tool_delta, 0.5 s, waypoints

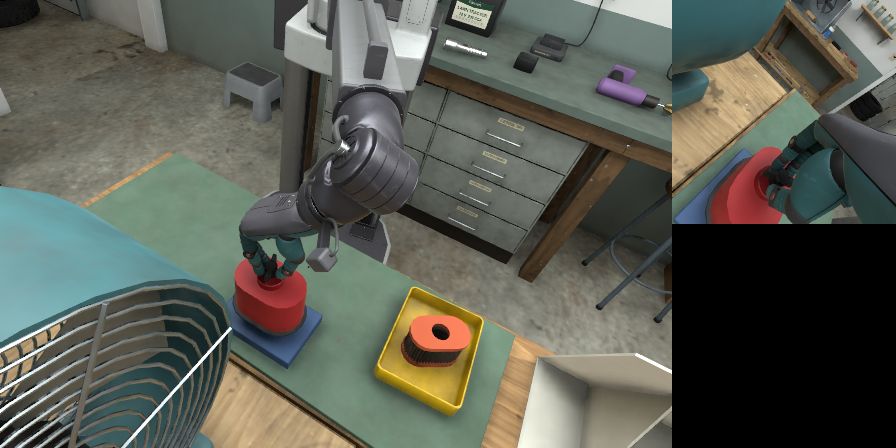R -30 454 352, 4 100 1, -92 3 38, 13, tips 15 32 122, 23 61 122, 6 60 122, -8 29 64, -17 31 57. Camera 610, 9 71 70, 99 -13 0

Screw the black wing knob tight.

R500500500500500500532t500484500i500520501m500518501r499501507l500500509
